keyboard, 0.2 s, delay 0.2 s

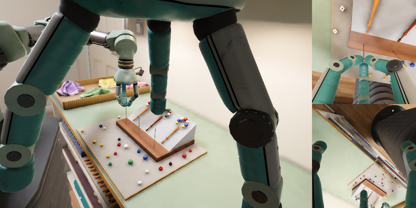R -3 88 116, 0 100 0, -79 0 62, 142, tips 0 -82 147, 71 41 147, -71 41 147. L -104 315 701, 0 100 0, 99 0 -14, 4, tips 0 11 146, 9 -5 146, -8 -5 146. Base. Camera 448, 3 41 91, 100 -7 0

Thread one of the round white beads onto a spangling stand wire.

L> a1 f4 w1 x4 thumb 0 -1 -1 middle -1 0 0
